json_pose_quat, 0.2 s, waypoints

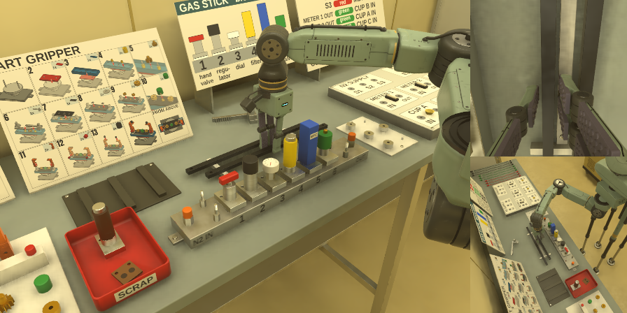R 712 -70 32, 0 0 -100, 100 -1 0, 22. Base. Camera 96 460 526, 69 -47 -55, -58 -81 -4
{"arm": {"position": [0.712, -0.070, 0.032], "rotation": [0.000, 0.712, 0.702, -0.002], "gripper": 0.022}, "base": [0.000, 0.000, 0.000]}

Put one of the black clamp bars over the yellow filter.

{"arm": {"position": [0.712, -0.070, 0.031], "rotation": [0.001, 0.710, 0.704, 0.003], "gripper": 0.007}}
